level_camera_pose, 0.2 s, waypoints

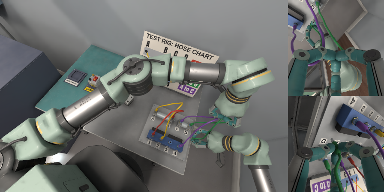R 321 666 115, -46 86 23, -77 -51 38, 8, tips 0 -11 145, 12 6 146, -11 6 146. L 351 457 163, 32 94 -12, 65 -12 75, 1, tips 0 8 134, 8 -3 135, -8 -5 134. Base. Camera 765, 8 88 47, 100 -9 0
R580667279454586523423449538008t500500500i500500500m500500500 L588614291532594488565488575001t500500500i500500500m500500500 B500500500

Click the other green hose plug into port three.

R581664274455586524423449538000t500511494i480490488m518491489 L586615290531594488565488575000t500491493i485507487m513508489
